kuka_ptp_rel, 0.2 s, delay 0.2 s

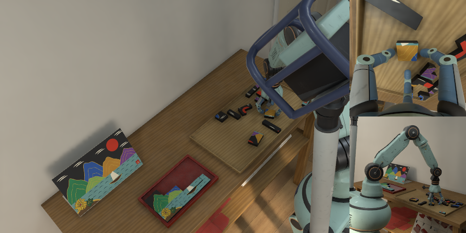R joints 29 33 112 8 28 -32, 383 -226 27, 0 0 -100, 100 -6 0, 62, tips 0 -39 147, 33 20 147, -34 19 147. Torso joints 278. Base. Camera -226 748 1221, 56 -40 -73, -69 -71 -13

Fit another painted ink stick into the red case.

PTP_REL {A1 -0.03, A2 0.01, A3 0.04, A4 0.01, A5 -0.05, A6 0.02}
GRIP(48.9)
SET_thumb({thumb_x 0.0, thumb_y 12.1, thumb_z 0.0})
SET_index({index_x -10.0, index_y -6.1, index_z 0.1})
SET_middle({middle_x 11.4, middle_y -5.8, middle_z 0.1})
